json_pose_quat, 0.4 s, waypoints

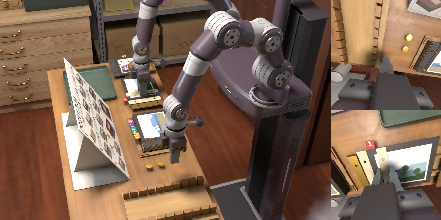R 386 -240 896, -1 0 -100, -5 -100 0, 23. L 419 247 967, -1 0 -100, -6 -100 0, 0. Base. Camera 842 1343 2129, -26 -73 -63, -95 32 2
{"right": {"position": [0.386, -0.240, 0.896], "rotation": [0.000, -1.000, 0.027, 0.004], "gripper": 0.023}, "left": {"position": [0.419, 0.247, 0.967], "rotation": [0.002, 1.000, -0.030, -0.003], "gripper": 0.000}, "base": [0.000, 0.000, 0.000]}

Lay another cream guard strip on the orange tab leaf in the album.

{"right": {"position": [0.387, -0.241, 0.905], "gripper": 0.015}, "left": {"position": [0.419, 0.246, 0.967], "gripper": 0.003}}
